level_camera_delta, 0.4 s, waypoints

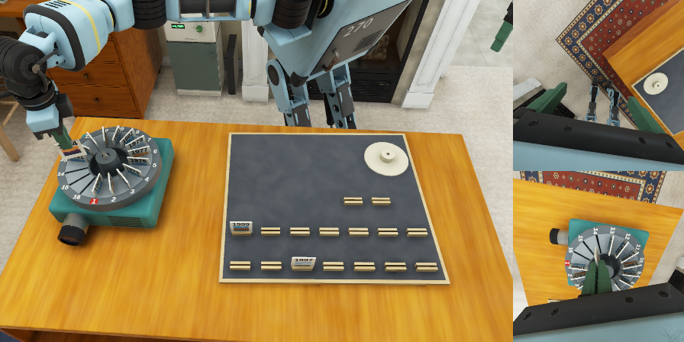R -406 616 545, 1 100 1, -31 -1 95, 2. L 605 534 802, 0 100 0, -83 0 -56, 110. Base. Camera 818, 0 80 60, 100 0 0

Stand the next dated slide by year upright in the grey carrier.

R484535502499499501498 B500500500
